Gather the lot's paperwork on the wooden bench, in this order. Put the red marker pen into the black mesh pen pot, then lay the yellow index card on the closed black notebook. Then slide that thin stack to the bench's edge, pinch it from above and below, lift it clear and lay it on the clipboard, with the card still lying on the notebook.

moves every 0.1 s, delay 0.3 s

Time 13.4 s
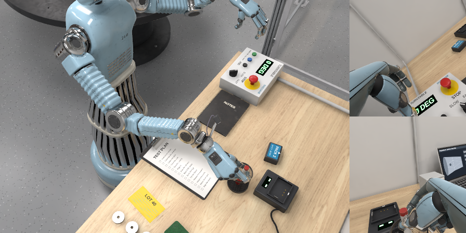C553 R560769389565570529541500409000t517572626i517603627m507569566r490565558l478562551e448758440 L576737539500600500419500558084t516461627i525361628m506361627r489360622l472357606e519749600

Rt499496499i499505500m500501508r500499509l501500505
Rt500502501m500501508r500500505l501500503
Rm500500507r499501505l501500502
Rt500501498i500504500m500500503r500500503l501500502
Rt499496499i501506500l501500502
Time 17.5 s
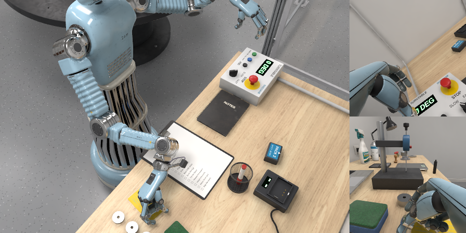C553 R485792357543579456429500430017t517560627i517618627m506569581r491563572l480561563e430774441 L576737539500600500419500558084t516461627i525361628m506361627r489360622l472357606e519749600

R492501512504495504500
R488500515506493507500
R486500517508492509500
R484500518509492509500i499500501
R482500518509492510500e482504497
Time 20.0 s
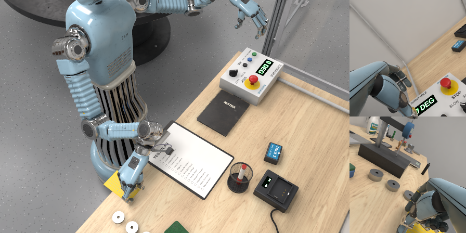C553 R464792378515598490442500419017t517560627i516618627m506569581r491563572l480561563e419781445 L576737539500600500419500558084t516461627i525361628m506361627r489360622l472357606e519749600

R481484467484494499500i500499501e481508504
R473488468483492498500t499501500
R467492473484490497500t499500500
R462497483486488495500t499503500i500497500m501500499r500500498l500500499
R458502494487487492500t499500500i500500499m501500501r499500500l501500500
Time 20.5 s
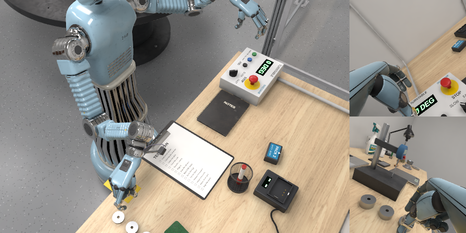C553 R458781364517595473448485416017t517560627i516618627m506569581r491563572l480561563e419783447 L576737539500600500419500558084t516461627i525361628m506361627r489360622l472357606e519749600

R455506507489487490500t499502500i500497500m501500500r500500499l501500499
R454509518491486489500i500499500m500500501r500500501l501500500e426506543
R458513527493486488500i501497500m500500499r500500499e428500552
R462516533493487488500t498502499i501500500m500500501r499500500e437495561
R466517538492488488500t499501500i500498500m501500500r500500499e449491568 L500500500
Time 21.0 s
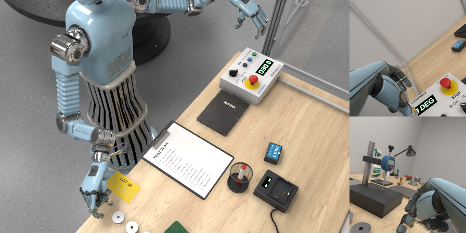C553 R439780358534585459464472411015t518561628i516616627m507569581r490563571l480561562e387789456 L576737539500600500419500558084t516461627i525361628m506361627r489360622l472357606e519749600

R470517541491488489500t499502499i499500500m500500501r500500501
R476517539489489490500t499501500i500498500m500499500r500500499
R482518536487489491500t499502499i500501500r499500500
R488518532486489493500
R493517529485490495500t499500500i499500500
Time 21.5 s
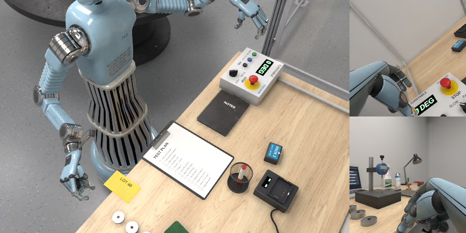C553 R419788379562567459481462409012t517562627i516613627m507569581r491563572l480561562e356786488 L576737539500600500419500558084t516461627i525361628m506361627r489360622l472357606e519749600

R498515524485491496500t499500500i500499500
R502514520484491497500t499500500i500499500
R504512516484491499500e512506499
R505510513484492500500t499500500e502504489
R506508510483492500500t499501500e501505483
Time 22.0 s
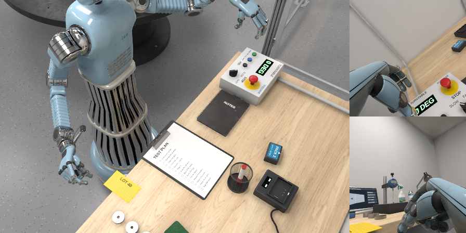C553 R415795394576547456492439421011t517563627i516613627m507569581r490563571l479561562e362786513 L576737539500600500419500558084t516461627i525361628m506361627r489360622l472357606e519749600

R507508507483492501500
R509507505483492502500
R511506503483492503500
R512504501484492503500
R512503500484493503500
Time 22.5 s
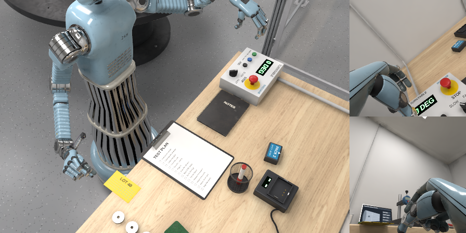C553 R417798400582534454501419441011t517564627i516613627m507569581r490563571l479561562e366789508 L576737539500600500419500558084t516461627i525361628m506361627r489360622l472357606e519749600

R512503499483493504500
R511503498483493505500
R510502497485493504500
R510502497487494504500
R507501498492496503500
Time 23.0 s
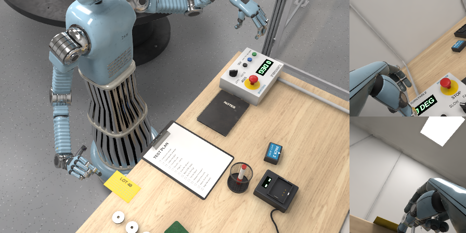C553 R423800402586524456512405471011t517564627i516613627m507569581r490563571l479561562e369792493 L576737539500600500419500558084t516461627i525361628m506361627r489360622l472357606e519749600

hold
hold
hold
hold
Rt499496501i500506501m500502504r500500501
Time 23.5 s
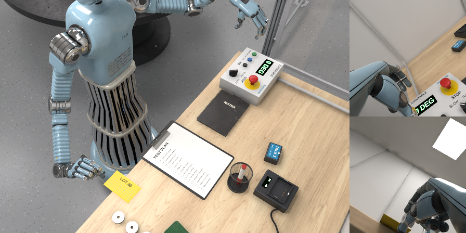C553 R426800401589521459519402491011t517564627i516613627m507569581r490563571l479561562e370792481 L576737539500600500419500558084t516461627i525361628m506361627r489360622l472357606e519749600

Rt499485503i502519503m499510523r500500513l502498507
Rt499470502i504529502m498545545r498525543l501506534
Rt500469500i507533499m499570543r495565552l497541555
Rt500473497i507523497m501572521r498582536l489584539
Rt500484497i505513498r501562511l492582509
Rt500490497m501519497r502534496l494554485
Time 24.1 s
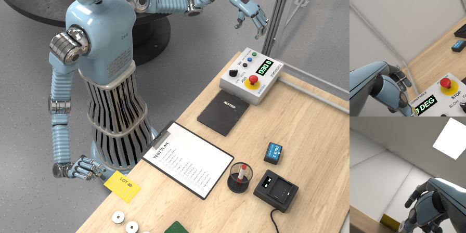C553 R427800401589521459519402491039t516551630i518631630m506580607r490565589l481558574e370792481 L576737539500600500419500558084t516461627i525361628m506361627r489360622l472357606e519749600

Ri501501499m500507498r501515495l501517490
Rt500498499l501508494
Rl501504497
hold
hold
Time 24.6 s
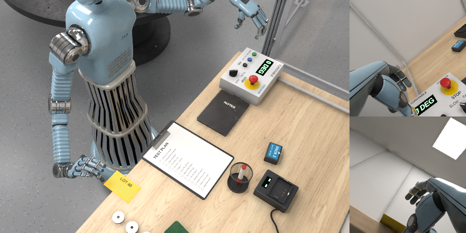C553 R426800401589521459519402491108t516521626i525655628m506654628r488654623l472652606e370792481 L576737539500600500419500558084t516461627i525361628m506361627r489360622l472357606e519749600

Rt500500499
hold
R501500499t500505500i500494500m500495500r500495500l500494503
R504500498t499505500
R506500498t499507502i500487500m500488500r500488500l500487502
R507500498t500511501i500488500m500488500r500488500l500495500
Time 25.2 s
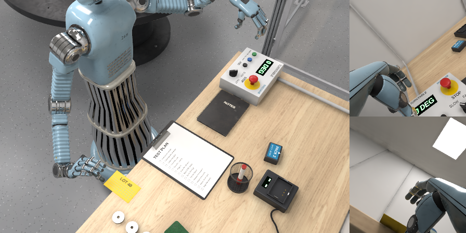C553 R427800401589521459519402491108t517525626i525655627m506655627r488655622l472656603e370792481 L576737539500600500419500558084t516461627i525361628m506361627r489360622l472357606e519749600

R507500498t500513500i500487500m500488500r500488500l500489499
R506501498i500487500m500488500r500488500l500489499
R506501498t500505500i500487500m500488500r500488500l500489500
R507500498i500487500m500488500r500488500l500488500
R508500497i500487500m500488500r500488500l500488500
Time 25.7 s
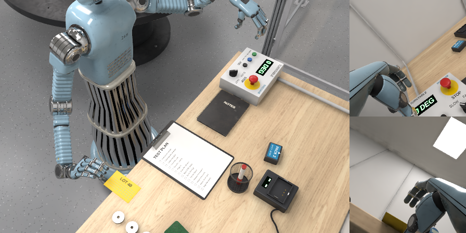C553 R430800400589521459519402491085t516538628i525638627m506640627r488640622l472642607e372793480 L576737539500600500419500558084t516461627i525361628m506361627r489360622l472357606e519749600

R510500496t500504498i500488500m500488500r500488500l500488500
R512500495t500507500i500495500m500488500r500488500l500490500
R514500493t500512500i500495500m500495500r500495500l500495500
R511500494t500512500i500496500m500495500r500495500l500496500
R506500497t500512499
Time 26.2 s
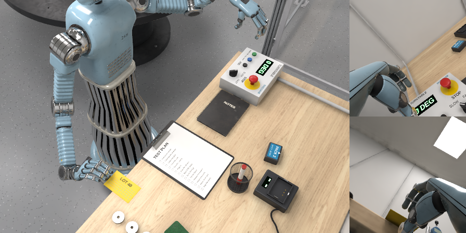C553 R434801399589521459519402491060t516542628i525617627m506620627r489621622l472621606e374793479 L576737539500600500419500558084t516461627i525361628m506361627r489360622l472357606e519749600

Rt500512499l500499500
Rt500504500m501500500
Rt500501500i500496500m500498500r500496500l500496500
R499499500t500504499m500495500
Rt500507499
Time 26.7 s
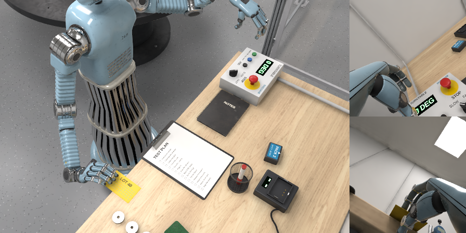C553 R439801396589521459519402491037t516558627i525611627m506612627r489613622l472615606e377794476 L576737539500600500419500558084t516461627i525361628m506361627r489360622l472357606e519749600

Rt500506501
Rt500505501
Rt500504500
Rt500503500i500498500r500494500l500494500
R500499500t500501501i500495500m500495500r500495500l500495500
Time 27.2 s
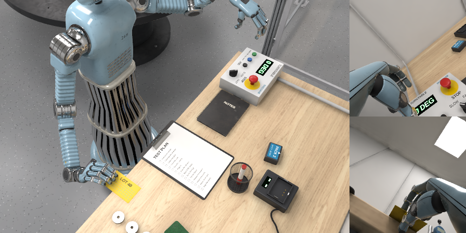C553 R438801396589521459519402491024t516567627i525608627m506607627r489609622l472611606e377794477 L576737539500600500419500558084t516461627i525361628m506361627r489360622l472357606e519749600

R500498500t500503499r500495500l500495500
R500498500i500495500m500495500r500495500l500495500
Rt500502498i500495500m500495500r500495500l500495500
R500499500t500502500i500495500m500495500r500495500l500495500
R500498500t500505500i500495500m500495500r500495500l501495500
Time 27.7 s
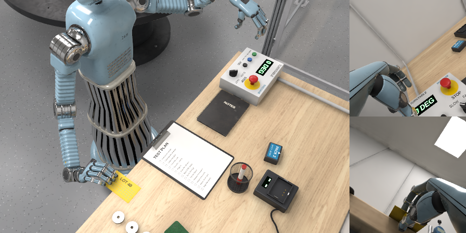C553 R438800396589521459519402491015t516573628i525604627m506604627r489604622l472606606e377794477 L576737539500600500419500558084t516461627i525361628m506361627r489360622l472357606e519749600

Ri500495500m500495500r500495500
R500498500t500502499i500496500m500496500
R500493500l500499500
R499488501t500504499i499499500m500501500r500497500l500496500
R499486501t500508498i499498499m500501499r500497500
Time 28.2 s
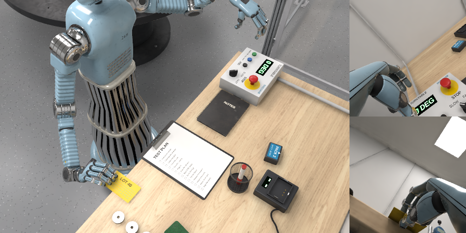C553 R439800396589521459519402491002t516578627i525596627m506596627r489596622l473598606e376794477 L576737539500600500419500558084t516461627i525361628m506361627r489360622l472357606e519749600

R499484500t500510497i499497499m500500499e498501507
R500477499t501507497r500499500
R501472500i499495499m500498500
R500472501
R499476500m500499500
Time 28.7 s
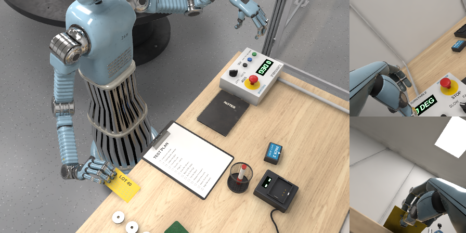C553 R438794396589521459519402491000t516580626i525595627m506596627r489593622l473594606e374793480 L576737539500600500419500558084t516461627i525361628m506361627r489360622l472357606e519749600

R499486500r500498499
hold
hold
hold
Re495498497
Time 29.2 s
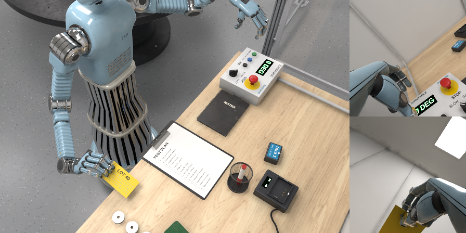C553 R438781396589521459519402491000t516580626i525595627m506595627r489593622l473594606e370793483 L576737539500600500419500558084t516461627i525361628m506361627r489360622l472357606e519749600

Re483493492
R499499500e476488488
R499500500e475486486
Re476485484
Re477485483
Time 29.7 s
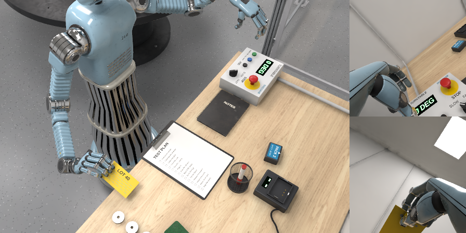C553 R439781396589521459519402491000t516580626i525595627m506595627r489592622l473594606e367791481 L576737539500600500419500558084t516461627i525361628m506361627r489360622l472357606e519749600

Re479484482
Re481483480
Re483482479
Re485481478
Re488480477
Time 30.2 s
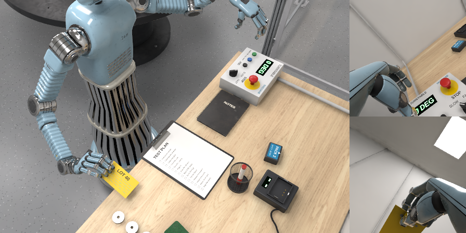C553 R438781396589521459519402491000t516580626i525595627m506595627r489592622l473594606e355783473 L576737539500600500419500558084t516461627i525361628m506361627r489360622l472357606e519749600

Re490480476
Re492479475
Re494479474
Re497479473
Re500479473
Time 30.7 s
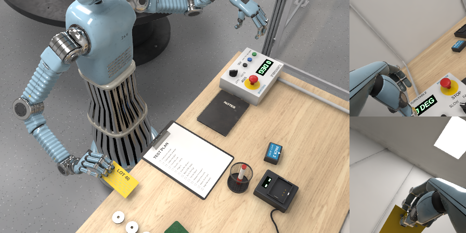C553 R438781396589521459519402491000t517580626i525595627m506595627r489592622l473594606e347773461 L576737539500600500419500558084t516461627i525361628m506361627r489360622l472357606e519749600

Re502479473
Re505479473
Re508480474
Re510481475
Re511483477
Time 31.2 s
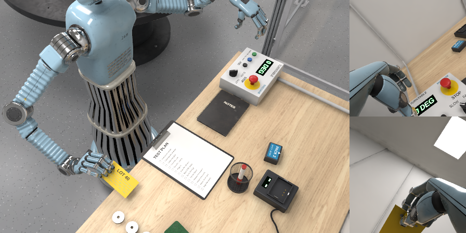C553 R438781396589521459519402491000t517580626i525595627m506595627r489592622l473594606e346761447 L576737539500600500419500558084t516461627i525361628m506361627r489360622l472357606e519749600

Rt500506498i499495498r500499500e513484478
Re515485479
Re516486480
R503500503e514489484
R515498513501499502500e507495492
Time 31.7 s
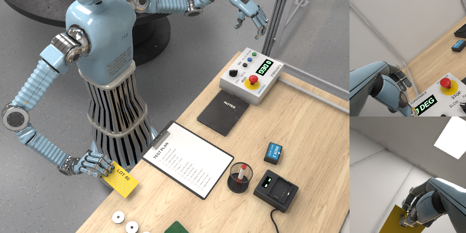C553 R438781396589521459519402491000t516580626i525595627m506595627r489592622l473594606e351751434 L576737539500600500419500558084t516461627i525361628m506361627r489360622l472357606e519749600

R527496523501500504500
R537495532502500505500
R544495538502500505500
R547496541502500504500
R547496542502499504500e514520502
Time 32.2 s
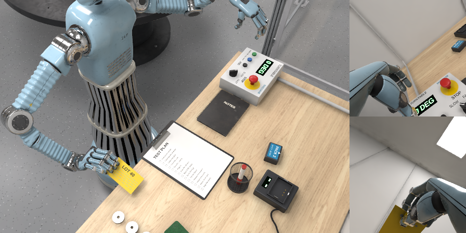C553 R444780401588524459521403490000t516580626i524595627m506595627r488592622l473594606e357747428 L576737539500600500419500558084t516461627i525361628m506361627r489360622l472357606e519749600

R547496542502499504500e518522502
R548495542502499504500e520526504
R547494542502499504500e522530507
R546492542502499504500e526531510
R546493542502499504500e530532513
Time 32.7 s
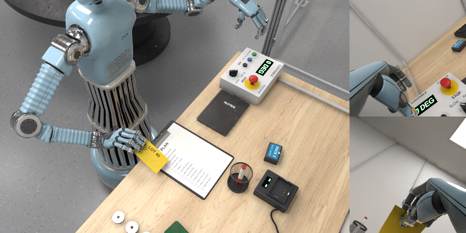C553 R466779421586532459529405486000t516580626i524595627m506595627r488592622l473594606e363756429 L576737539500600500419500558084t516461627i525361628m506361627r489360622l472357606e519749600

R546494542502499504500e535533516
R546494541502499504500e539532519
R546494541502499504500e542530522
R546494541502499504500e545527525
R546494541502499504500e548523527
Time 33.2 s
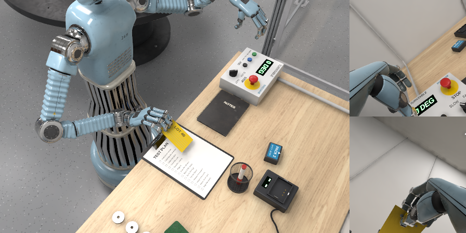C553 R494777446582541460537409482000t516580626i524595627m506595627r488592622l473594606e378773435 L576737539500600500419500558084t516461627i525361628m506361627r489360622l472357606e519749600

R547495541502500505500e550518530
R547496541503500505500e551514533
R546495540503500505500
R543495537503500505500e547503531
R537496531502499505500e542497523
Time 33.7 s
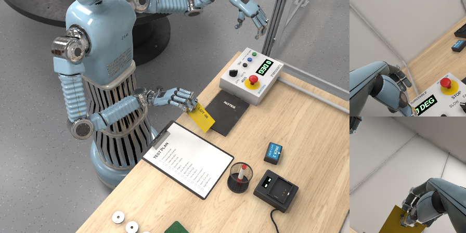C553 R519774468579549462544413479000t516580626i524595627m506595627r488592622l473594606e404787450 L576737539500600500419500558084t516461627i525361628m506361627r489360622l472357606e519749600

R528498524502499504500e531495517
R514499512
R504499503
hold
hold
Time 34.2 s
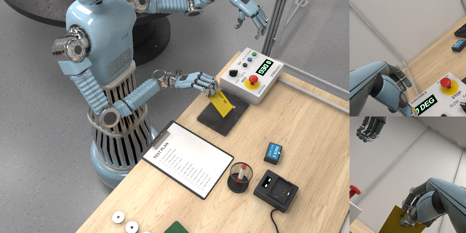C553 R540773487574557464551418476000t516580626i524595627m506595627r488592622l473594606e427788465 L576737539500600500419500558084t516461627i525361628m506361627r489360622l472357606e519749600

hold
R499502500
R498512500t500505499m500499499r500498499
R497522500500500501500t500504499i500497499r500499499
R498525500501500502500t500502500i500499500r500499500
